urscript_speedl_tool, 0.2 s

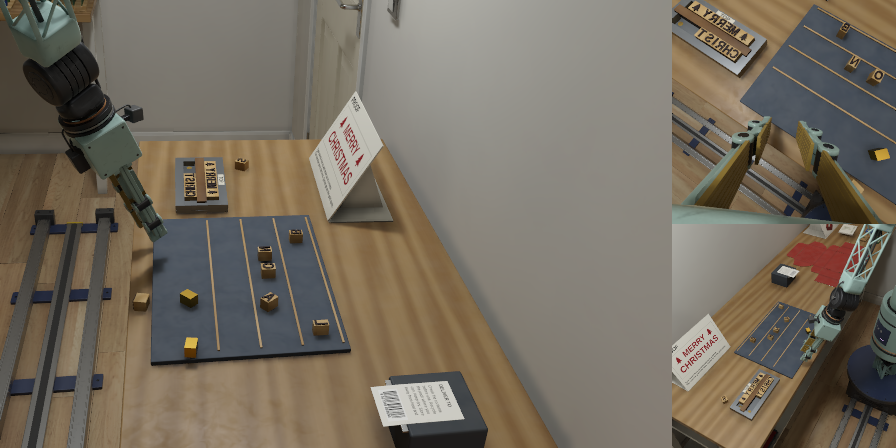R -296 747 1240, 30 92 24, 60 1 -80, 46. Base. Camera 820, 4 51 86, 100 -7 0

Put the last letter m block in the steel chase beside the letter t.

speedl(in_tool([-0.080, 0.089, -0.033, -0.21, 0.16, 0.42]), a=5)
rq_move(189)
set_base([0.000, 0.000, 0.00])
